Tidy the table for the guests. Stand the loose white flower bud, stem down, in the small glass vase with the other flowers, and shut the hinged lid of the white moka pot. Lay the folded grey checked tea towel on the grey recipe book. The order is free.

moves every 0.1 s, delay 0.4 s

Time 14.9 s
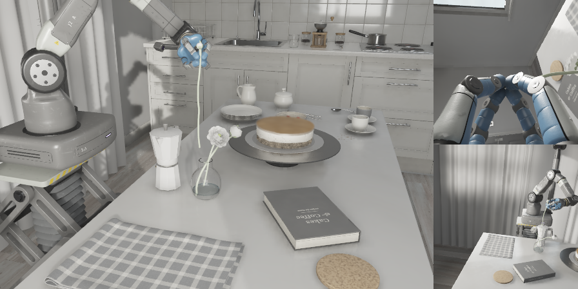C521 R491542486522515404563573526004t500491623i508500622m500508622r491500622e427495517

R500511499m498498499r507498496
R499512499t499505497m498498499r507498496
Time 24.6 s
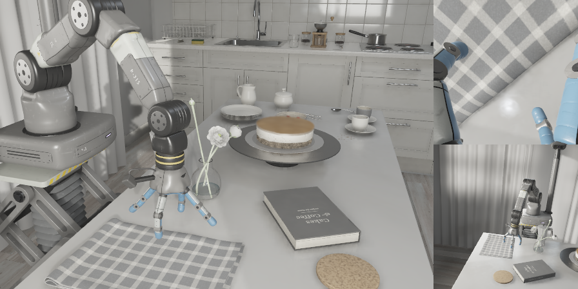C521 R476621432498600495530505595100t500442623i592500612m500556623r404500609e437515465

R499505500t500508500m500489500
R499505500t500508500m500495500
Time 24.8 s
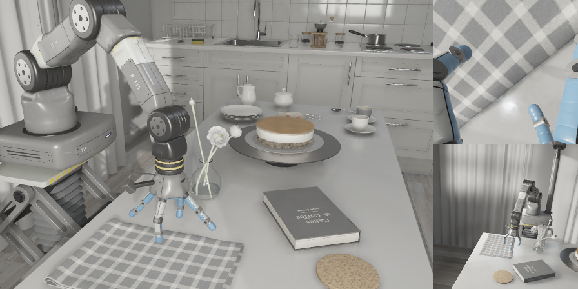C521 R475623432498600495530505595089t500446623i592500612m500548623r404500609e438517464

R499504500t500509500m500495500
R499503500t500512500
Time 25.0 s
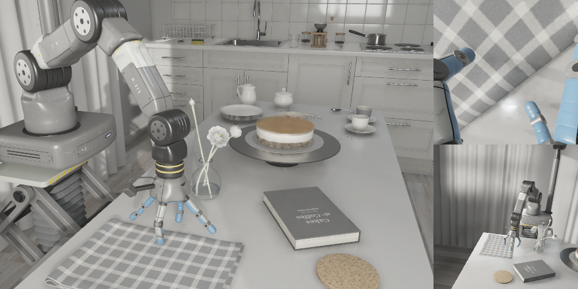C521 R476625432499600495530505595081t500449623i592500612m500543623r404500609e439518463

Rt500502499m500494499
Rt500503499i501500499m500490498r503500502
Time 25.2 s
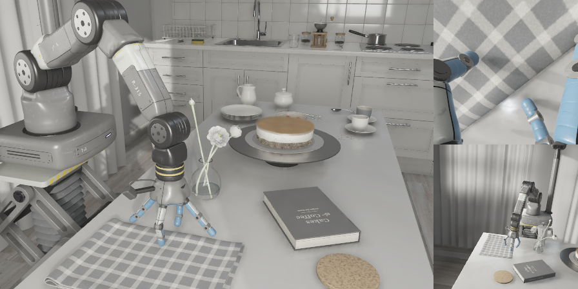C521 R476627432498600495530505595067t500455623i592500612m500535623r404500609e439519463

R499500499t500502499i499500501m500489498r505500504
Ri498500501r505500504
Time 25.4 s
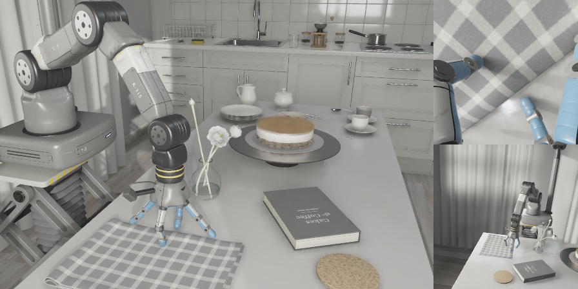C521 R475627432499600495530505595060t500461623i592500612m500534623r404500609e439520463

Rt500501501i502500498m500505502r500500501
Rt500504501i506500495m500499502r496500497
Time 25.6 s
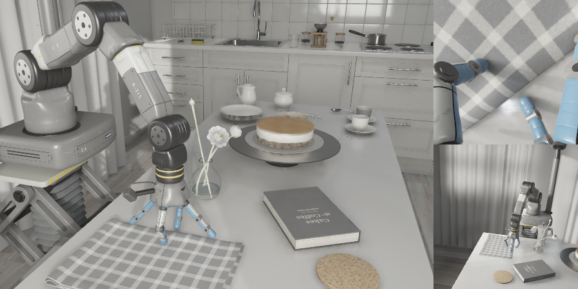C521 R475628432499600495530505595054t500464623i592500612m500531623r404500609e439520463

R499499499m500498501
R498499497t500505500
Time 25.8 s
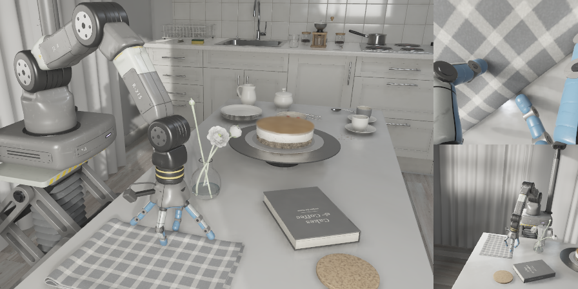C521 R475628432499600495530505595048t500465623i591500613m500526622r407500611e439521463

R498500496t500506500m500495500
R498500496t500506500m500495500
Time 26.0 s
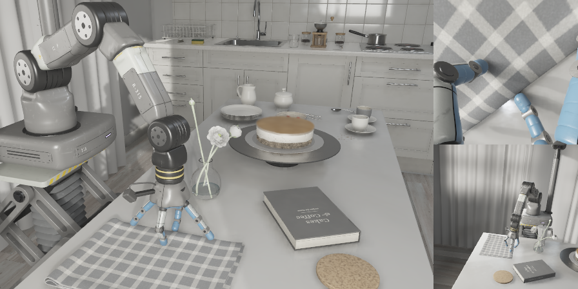C521 R475628432499600495530505595047t500465623i591500613m500525622r407500612e439520463

R498500496t500505500
R498500497t500505500m500495500
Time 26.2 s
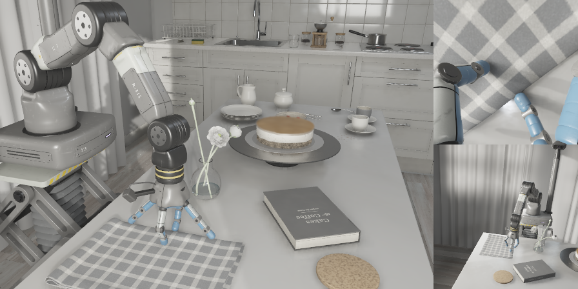C521 R475628432499600495530505595042t500468623i596500609m500523623r405500610e439520463

R498500497t500505500m500495500
R498500497t500505500m500495500
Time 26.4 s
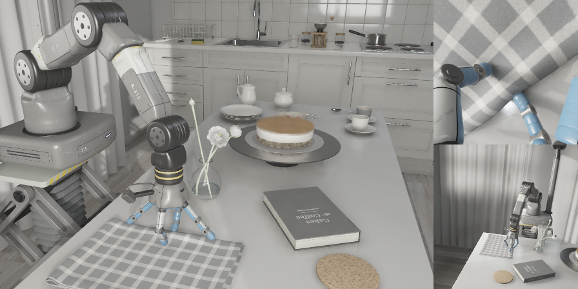C521 R475628431499600495530505595036t500472623i596500608m500521623r404500609e439521462

R498500497t500505500m500495500
R498500496t500505500m500495500
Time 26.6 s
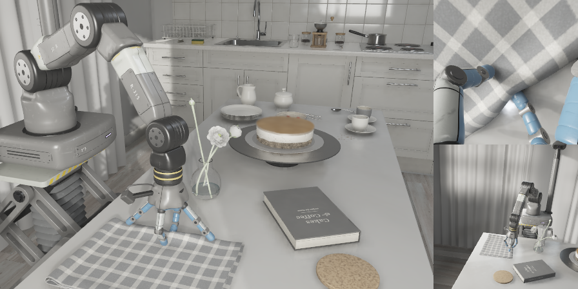C521 R475628430499600495530505595030t500475623i596500608m500519623r404500609e439521462

R498500496t500505500m500494500
R498500497t500505500m500494499
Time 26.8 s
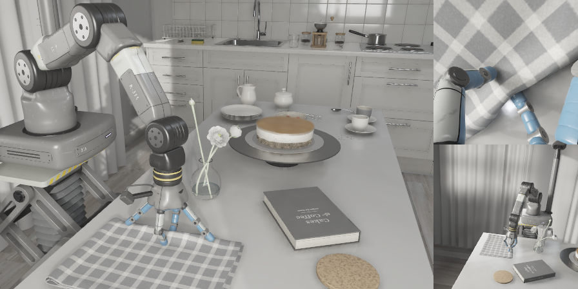C521 R475628429499600495530505595025t500478623i596500608m500516623r404500609e439521461

Rt500505500m500493499
Rt500506500m500496499
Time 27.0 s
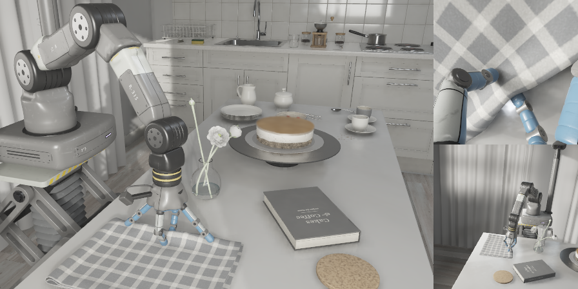C521 R474628428499600495530505595020t500481623i596500608m500515624r404500609e439521461

Rt500503498m500494497
Rt500513493i498500502m500480489r501500501
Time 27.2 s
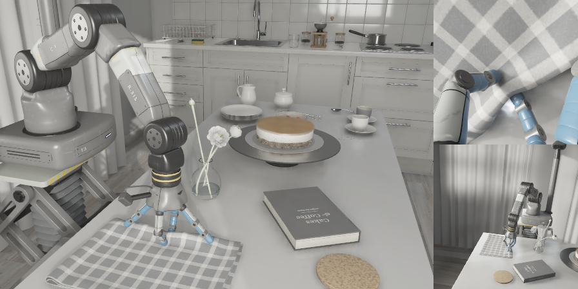C521 R474627428499600495530505595018t500483623i596500608m500514624r404500609e438521461

Rt500521487i496500504m500469479r504500503
Rt500523485i493500505m500466474r507500505
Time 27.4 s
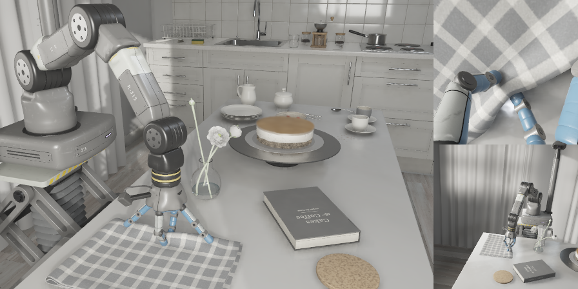C521 R474627427499600495530505595015t500484624i596500608m500513625r404500609e438521460

Ri494500505m500469476
Ri495500504r505500504
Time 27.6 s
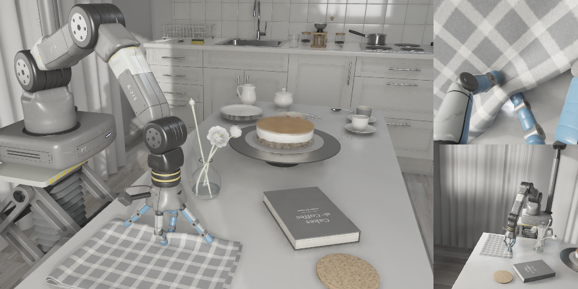C521 R474627427499600495530505595014t500485624i596500608m500513625r404500609e438521460

R499502501501500500500i494500504r506500504
R498498500
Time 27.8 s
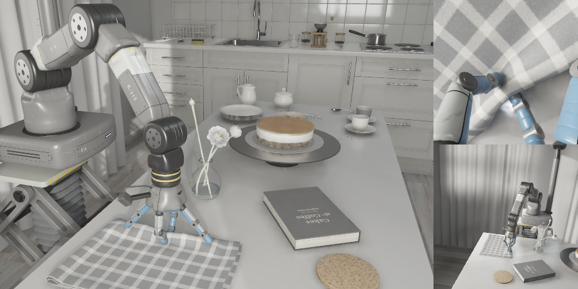C521 R474627427499600495530506595008t500487623i594500611m500508623r407500611e438521460

R497489497i496500503r506500504
R497478494i495500503r506500503
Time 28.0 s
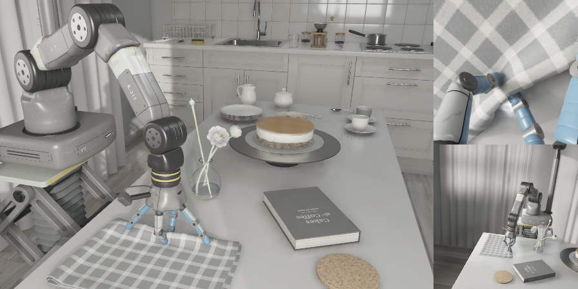C521 R474627427499600495530506595008t500487623i590500613m500508622r410500613e438521460

R497468491m500475481r506500503
R496460488501500499500i498500501r505500503
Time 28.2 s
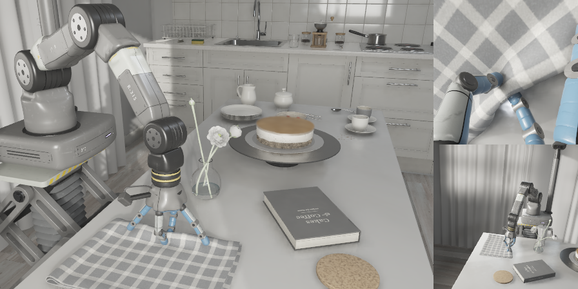C521 R474627427499600495530505595008t500487623i588500615m500508622r412500615e438521460

R495456486502500499500i498500501r505500502
R494454484504500499500i498500501m500475480
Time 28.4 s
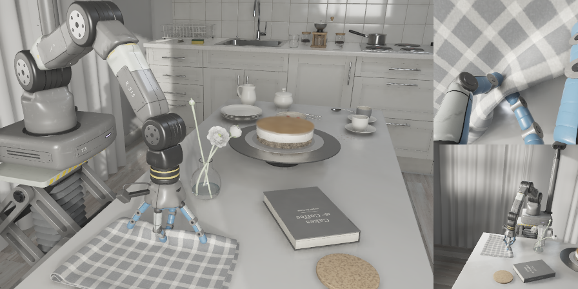C521 R474624426499600495530505595003t500487623i585500617m500504620r417500618e437520460

R493453481505501499500
R493452480506503498500
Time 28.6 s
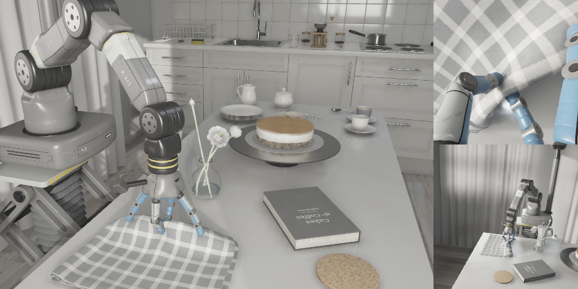C521 R473616424499600495530505595004t500487623i581500620m500504620r421500620e435516461

R493453479507507497500i498500501
R493457480507511496500
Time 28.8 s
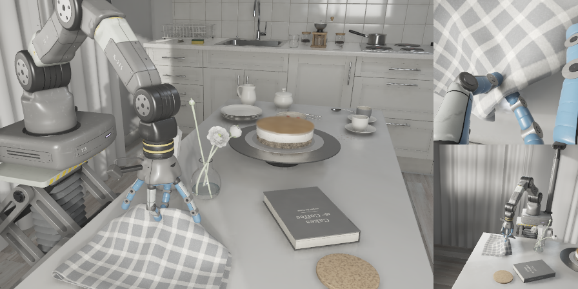C521 R472609422500600496530503595004t500487623i581500620m500504620r422500621e432512461

R494465483506514496500
R494471486506516496500
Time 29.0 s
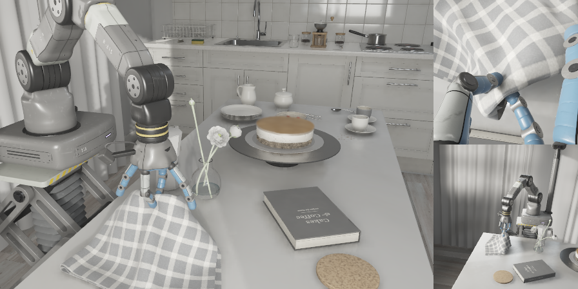C521 R471599418500600500531500595004t500487623i580500620m500504620r425500622e429509460

R494474487506517497500
R494475487505517497500i499500500
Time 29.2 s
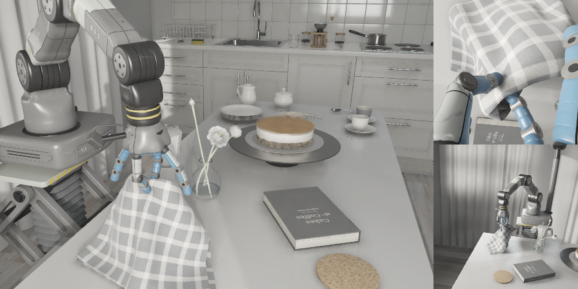C521 R469586412504600506538493592004t500487623i579500621m500504620r425500622e426508459

R495475487505516496500
R495475487505516496500i499500500
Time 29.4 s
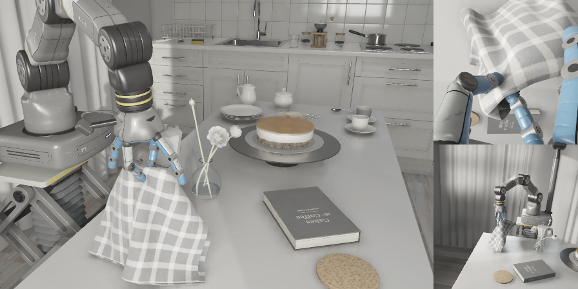C521 R468579409508599510548487587004t500487623i578500621m500504620r425500622e423509457

R495477488505515496500i498500501
R496480491504513497500
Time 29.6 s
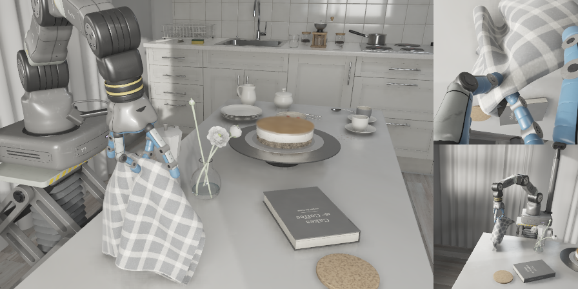C521 R467575407511599513556483581004t500487623i578500621m500504620r425500622e422510455

R496485494503509498500t500522486
R497490496502505498500
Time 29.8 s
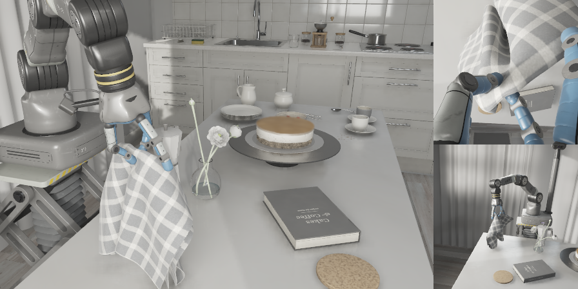C521 R466568403517597515567478571003t500487623i577500621m500504620r425500622e420511453

R498495498501502499500
hold
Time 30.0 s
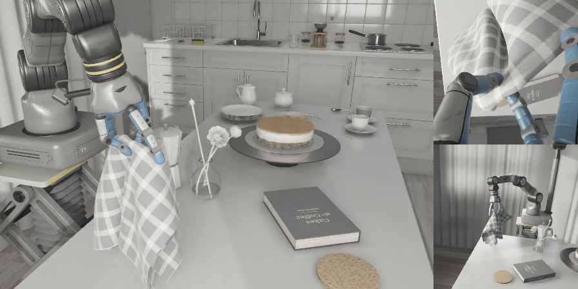C521 R465563400521596516574473562003t500487623i576500622m500504620r425500622e419513450

hold
hold
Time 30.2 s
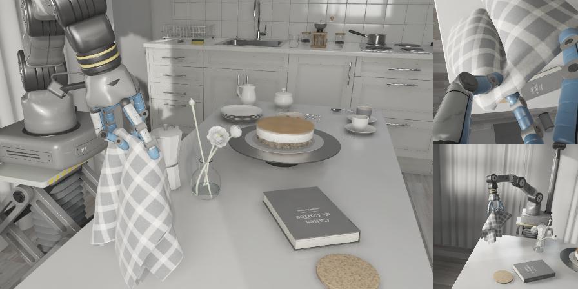C521 R465561399523596517577471557003t500487623i575500622m500504620r425500622e419514449

hold
hold
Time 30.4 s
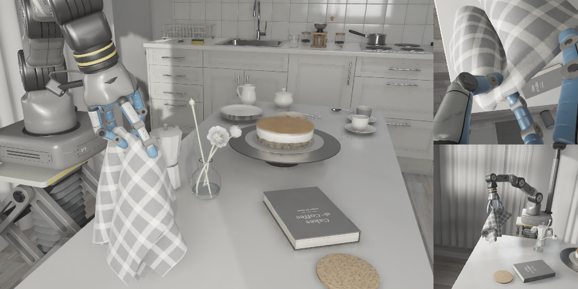C521 R465560399524596517577470556003t500487623i575500622m500504620r425500622e418515448

hold
hold
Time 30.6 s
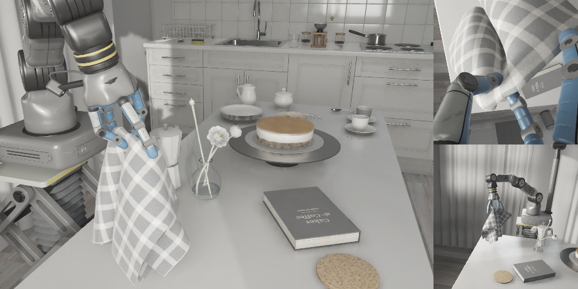C521 R465560399524596517577470556003t500487623i575500622m500504620r425500622e418515448

hold
hold
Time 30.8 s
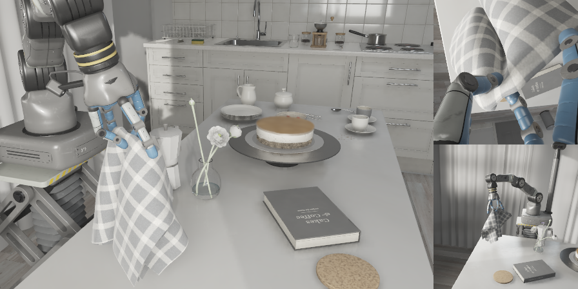C521 R465560399524596517577471556003t500487623i575500622m500504620r425500622e418515448

hold
hold
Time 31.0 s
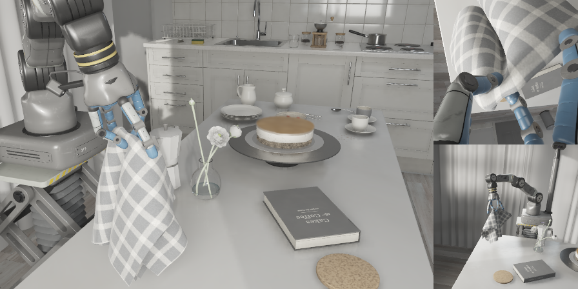C521 R465560399524596517577471557003t500487623i575500622m500504620r425500622e418515448

R507497502502503497500
R516495504503506494500
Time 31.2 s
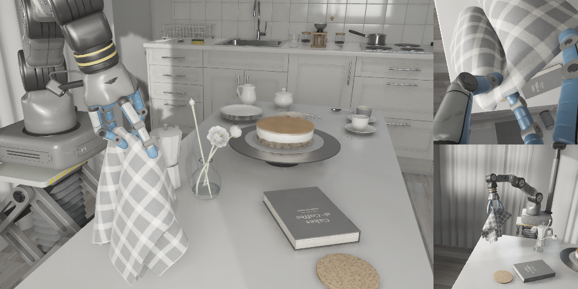C521 R465560399524596517577471557003t500487623i575500622m500504620r425500622e418515448

R524494506504508492500
R530493507505510490500
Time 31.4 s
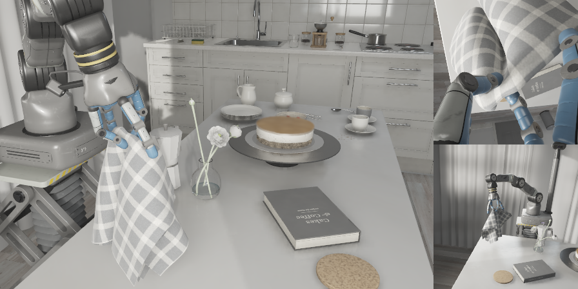C521 R465560399524596517577471557003t500487623i575500622m500504620r425500622e418515448

R534493507505512488500
R535493507506512487500
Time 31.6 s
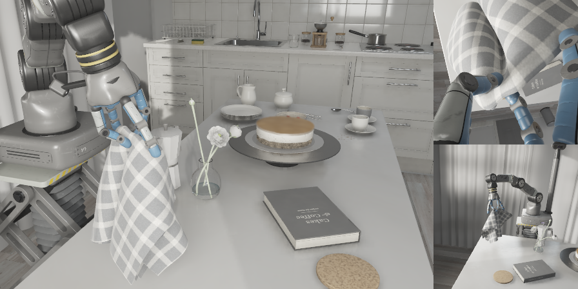C521 R467560399527594518578467554003t500487623i575500622m500504620r425500622e419516448

R537492508506512487500
R539493509506512487500
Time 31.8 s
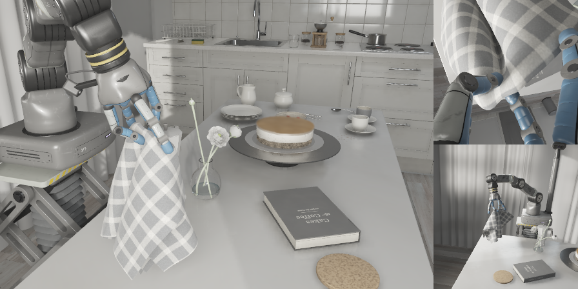C521 R474559400534592519579461547003t500487623i575500622m500504620r425500622e420516448

R543493510505511486500
R546495512504511486500
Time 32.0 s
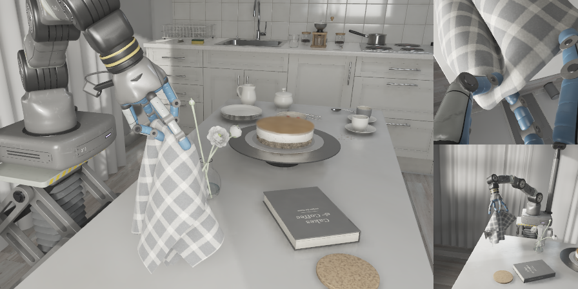C521 R482557402544588519579452538003t500487623i575500622m500504620r425500622e421516449

R548497514503510487500
R549497515503509487500
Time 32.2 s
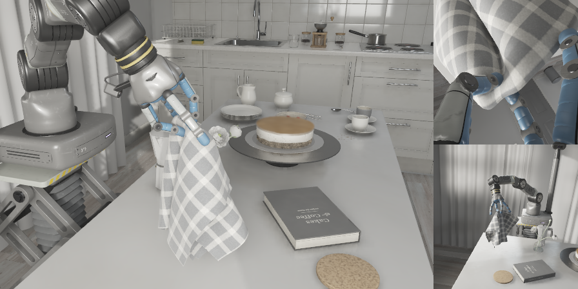C521 R488556403552583519577445531003t500487623i575500622m500504620r425500622e422516449

R550498516502508487500
R550500516501507488500
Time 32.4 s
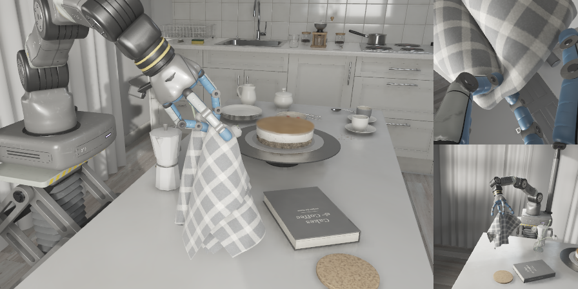C521 R501555406564575517572434520003t500487623i575500622m500504620r425500622e424516451

R549500519501507488500
R547500523501506489500
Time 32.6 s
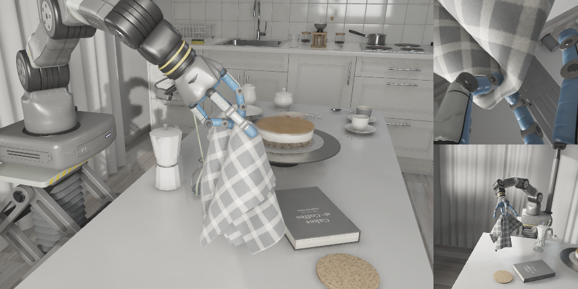C521 R512554409572568514567427514003t500487623i575500622m500504620r425500622e427516453

R544501528501506489500
R542501532501506490500
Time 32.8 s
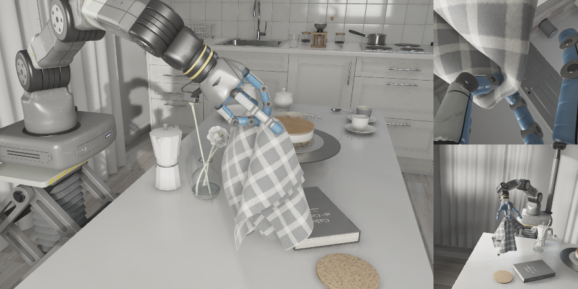C521 R523554412578561510561421509003t500487623i575500622m500504620r425500622e431517455

R538503536500505491500
R536503539499504491500
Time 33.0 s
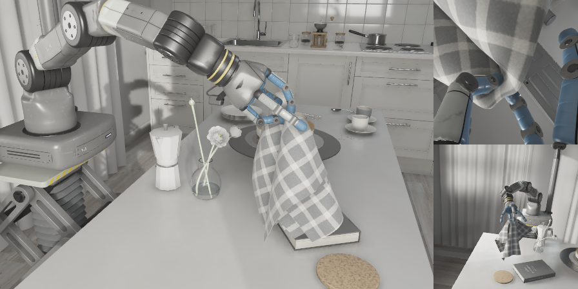C521 R534554416584555507554416505003t500487623i575500622m500504620r425500622e435520458

R534503541499504492500
R533504541500504492500
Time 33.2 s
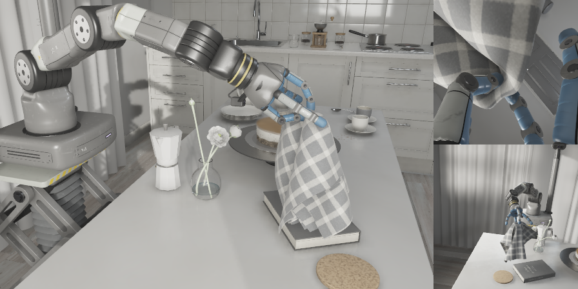C521 R544555423588548504548412502003t500487623i575500622m500504620r425500622e439522461

R532507541500503492500
R529513538500503493500
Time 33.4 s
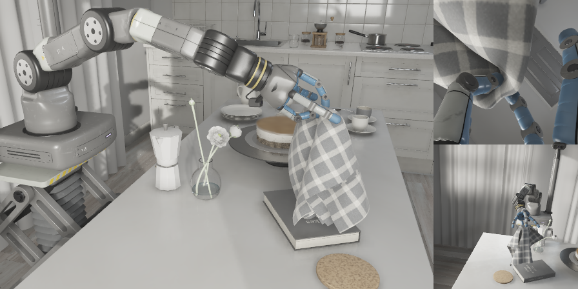C521 R553555431591542501542409500003t500487623i575500622m500504620r425500622e443523465

R519527526
R507541514500500500500
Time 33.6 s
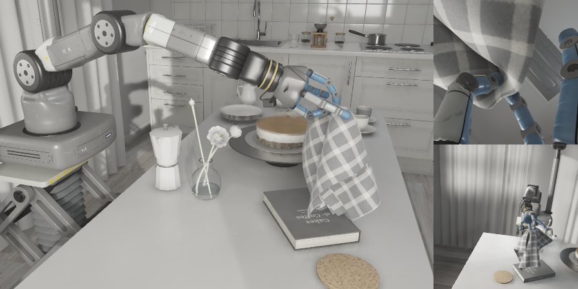C521 R561556440593537498537407499003t500487623i575500622m500504620r425500622e446525470

R496543504500497504500
R488538498500495508500
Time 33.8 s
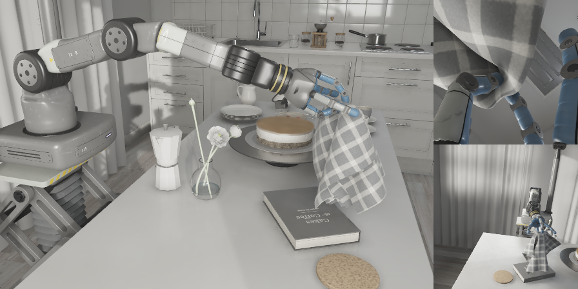C521 R568559448595532496532405499003t500487623i575500622m500504621r425500622e450529475

R481533494500493512500
R477532493500491514500
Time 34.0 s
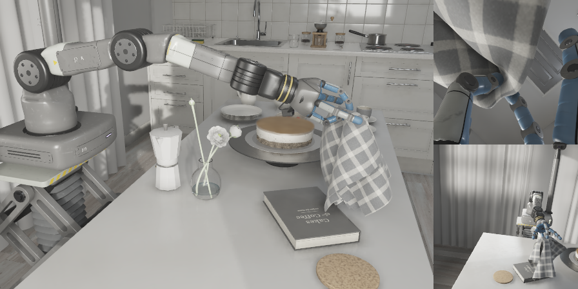C521 R571564453595530494530405498003t500487623i575500622m500504621r425500622e453535478

R474531492499491514500
R473530491499491514500
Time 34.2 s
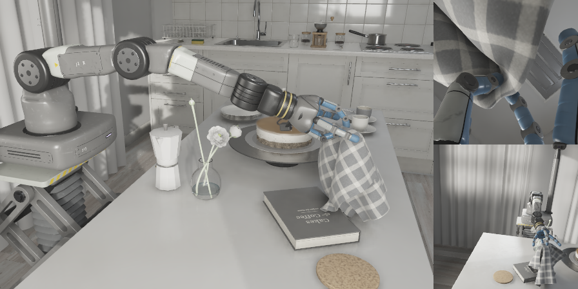C521 R571576454594535497535406499003t500487623i575500622m500504621r425500622e454540478

R473529491499491513500
R472529492498491511500
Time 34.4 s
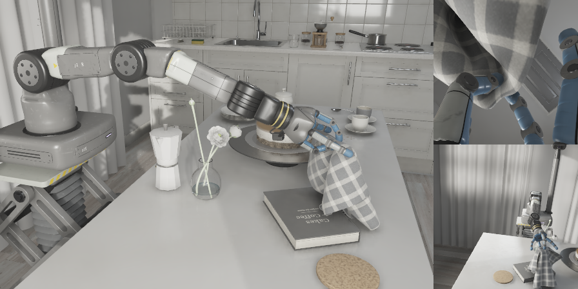C521 R568582453591541501541409501003t500487623i575500622m500504620r425500622e454541476

R471528492498492509500
R471527493499493508500
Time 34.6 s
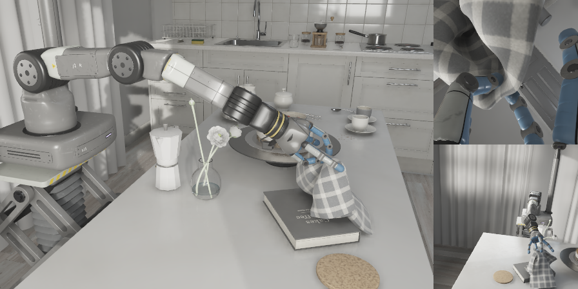C521 R561591451585553508553415506003t500487623i575500622m500504620r425500622e453542474

R469526494499494508500
R468525494498495507500
